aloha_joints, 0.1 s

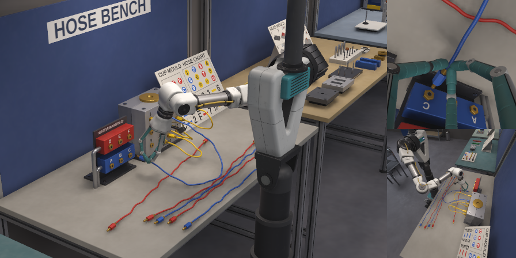R joints 50 35 -71 108 44 -80 -25, 597 -75 75, 30 13 -95, -5 99 12, 0, tips 0 -12 198, 2 2 200, -3 2 196. Torso joints 501. Base. Camera -831 1565 1159, 54 -74 -40, -80 -60 0
[0.865, 0.610, -1.240, 1.882, 0.771, -1.389, -0.436, 0.00, 0.000, -0.012, 0.198, 0.002, 0.002, 0.200, -0.003, 0.002, 0.196, 0.501, 0.000, 0.000, 0.000]

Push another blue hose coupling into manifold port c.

[0.894, 0.585, -1.236, 1.828, 0.834, -1.403, -0.483, 0.13, 0.000, 0.008, 0.191, -0.025, -0.014, 0.185, 0.015, -0.008, 0.188, 0.501, 0.000, 0.000, 0.000]
